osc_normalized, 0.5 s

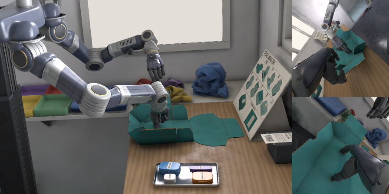R 517 -14 17, 2 2 -100, -1 100 2, 88, tips 14 -4 125, 24 98 125, 6 101 126, -10 40 66, -21 39 60. L 521 196 145, 18 -17 -97, 2 98 -17, 22, tips 17 -22 106, 17 -73 107, 6 -43 74, -10 -40 66, -21 -39 60. Base. Camera 538 -1770 810, -3 94 -34, 100 1 -6

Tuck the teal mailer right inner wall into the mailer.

[0.001, 0.003, 0.000, 0.000, 0.000, 0.000, -0.53, -0.017, 0.003, -0.001, 0.003, -0.027, 0.007, 0.007, -0.077, 0.001, 0.000, -0.001, -0.019, 0.005, 0.000, -0.019, 0.126, -0.112, -0.011, 0.076, -0.023, 0.023, 0.55, 0.000, 0.000, 0.000, 0.000, 0.000, 0.000, 0.000, 0.000, 0.000, 0.000, 0.000, 0.000, 0.000, 0.000, 0.000, 0.000, 0.000, 0.000]
